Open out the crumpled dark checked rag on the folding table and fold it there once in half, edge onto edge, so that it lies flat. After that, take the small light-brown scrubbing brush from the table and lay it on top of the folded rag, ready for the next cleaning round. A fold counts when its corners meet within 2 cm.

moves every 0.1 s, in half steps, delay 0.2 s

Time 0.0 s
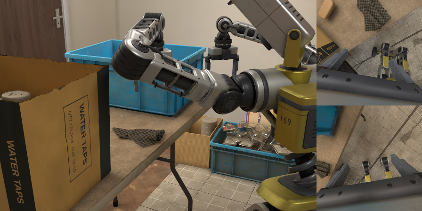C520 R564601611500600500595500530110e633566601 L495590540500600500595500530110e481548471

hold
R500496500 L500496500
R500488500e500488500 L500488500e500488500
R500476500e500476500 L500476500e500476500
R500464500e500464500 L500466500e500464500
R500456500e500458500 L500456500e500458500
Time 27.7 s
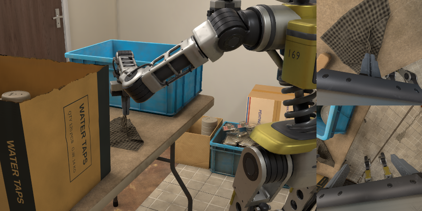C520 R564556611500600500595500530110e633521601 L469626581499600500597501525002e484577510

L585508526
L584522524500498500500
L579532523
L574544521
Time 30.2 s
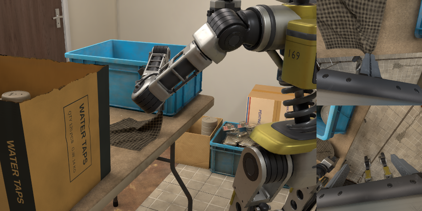C520 R564556611500600500595500530110e633521601 L500622578500600500567500574002e491585510

L477486460499476498500e468460460
L482494469498482501500e476466467
L483502471500486500500e482472469
L476512463499478498500e485476458
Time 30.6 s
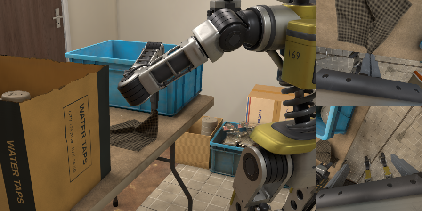C520 R564556611500600500595500530110e633521601 L495618568500600500551500586002e482576499

L471522452499470498500
L469532448500464500500
L470540450500464500500
L472546454500464500500e505490453
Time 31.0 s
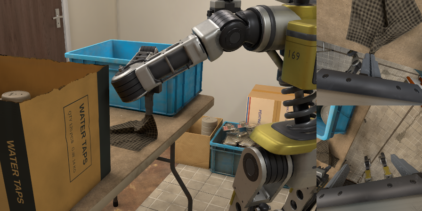C520 R564556611500600500595500530110e633521601 L490621560500600500535500594002e479570490

L473550455498464501500e510498457
L476554458498464501500
L479550463500466500500
L486532478501480502500
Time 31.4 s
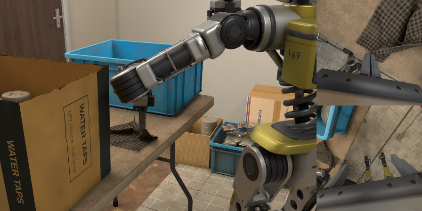C520 R564556611500600500595500530110e633521601 L484631550500600499508501600002e479567480

hold
L500500500500498500500
L500500500
hold
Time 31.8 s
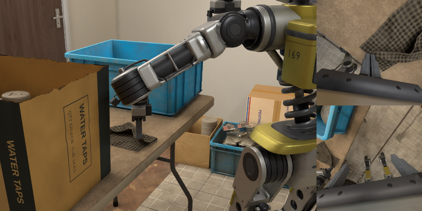C520 R564556611500600500595500530110e633521601 L481637546500600500496500600002e480567475

L499502498
L497512495500494500500
L495522489500486500500
L495526485500482500500
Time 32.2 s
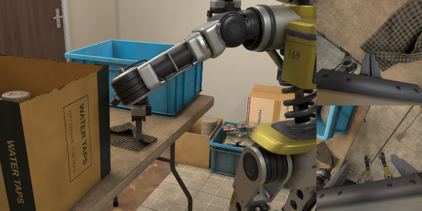C520 R564556611500600500595500530110e633521601 L481637546500600500495500600002e480567475

L495526485500482500500
L494528483500482500500
L495528485500482500514
L497518490
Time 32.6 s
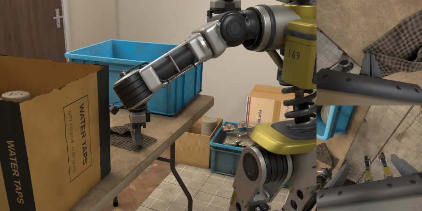C520 R564556611500600500595500530110e633521601 L480643543501600499482501598002e482569473

L501506493500496500514
L503500492
L503498489
L503498487
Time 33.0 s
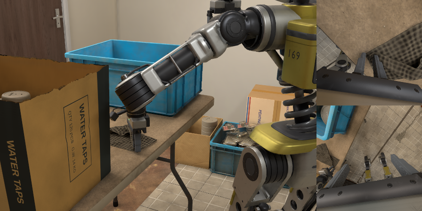C520 R564556611500600500595500530110e633521601 L480646540501600500475501597020e483570472

L503500487
L503502489
L503500492
L502484495
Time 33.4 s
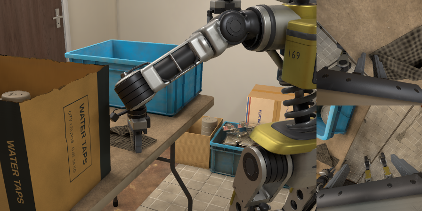C520 R564556611500600500595500530110e633521601 L480646538501600500475501597020e483568470

L501464497
L500454500
L501458502
L500474500
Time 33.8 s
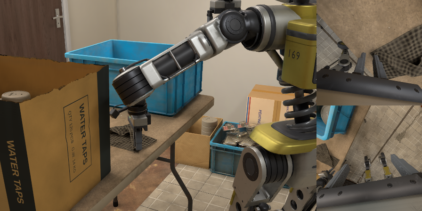C520 R564556611500600500595500530110e633521601 L481641537501600500475500597020e482565468

hold
hold
L500500500
L501498506500498500500
L506494533500488500500
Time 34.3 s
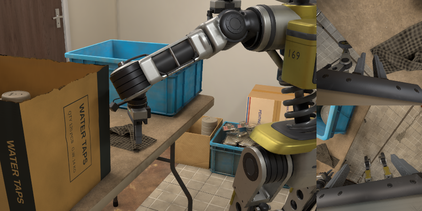C520 R564556611500600500595500530110e633521601 L481636537501600500475501597020e481561468

L510488564501476502500
L512482586501470502500
L516482593500466500503
L515482596500466500500
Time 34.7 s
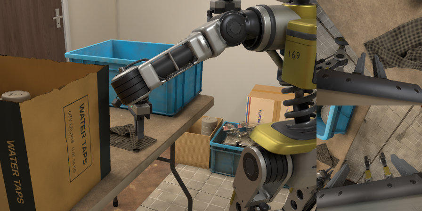C520 R564556611500600500595500530110e633521601 L482634546500600500464500593020e481566473

L510482594501466502500
L492490590501466502500
L475500582501466502500
L461506578500466500500
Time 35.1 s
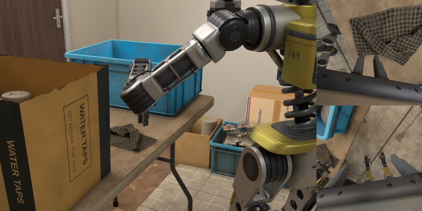C520 R564556611500600500595500530110e633521601 L484631566500600500442500581023e484579492

L454508577502466499500
L451512576503466501500
L452514574501466502500
L452524569501470502500
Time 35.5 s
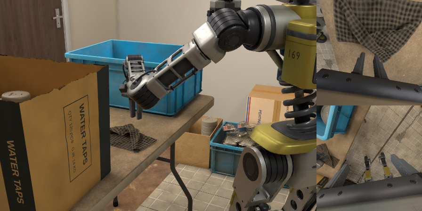C520 R564556611500600500595500530110e633521601 L476632583501600499423501564023e489582510

L456534563503476501500
L469530540503486501500
L486514516502494504500
hold
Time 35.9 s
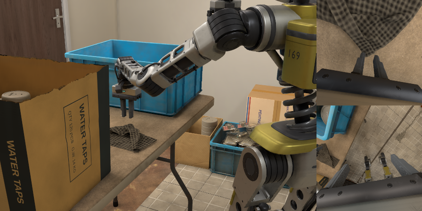C520 R564556611500600500595500530110e633521601 L467638597501600499412501547023e494579529

hold
hold
hold
L497514499500502500500
L496530500500506500500
